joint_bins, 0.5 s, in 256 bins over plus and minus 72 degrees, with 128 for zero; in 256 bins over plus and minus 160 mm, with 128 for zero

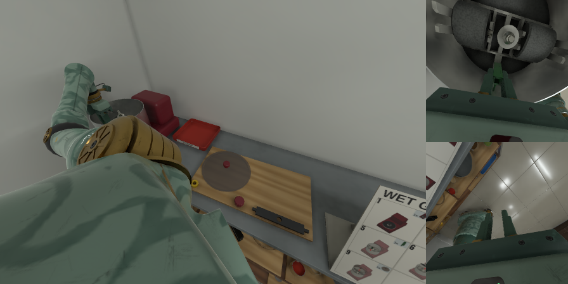R joints 43 38 -18 94 160 156 -53, 498 -361 145, 0 0 -100, 10 -100 0, 22. L joints 130 133 -78 59 103 -136 -172, -81 771 199, 0 0 -100, 63 -78 0, 17. Torso joints 318. Base. Head 64 43. Camera 110 75 599, 32 66 -68, 90 -44 0

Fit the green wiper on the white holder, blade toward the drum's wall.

128 128 128 128 128 128 128 51 140 126 133 126 118 119 128 81 127 128 128 128 128 128
